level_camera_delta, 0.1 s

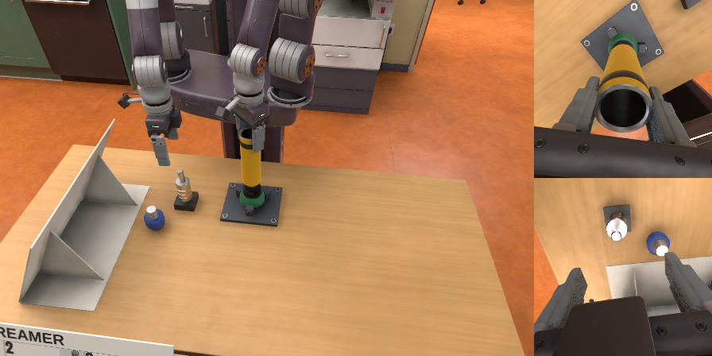R -255 660 757, 0 100 0, -3 0 -100, 94. L -39 635 759, 0 100 0, -62 0 79, 54. Base. Camera 893, 0 71 70, 100 -1 0

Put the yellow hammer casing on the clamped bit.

R500500500 L500502500500500500490
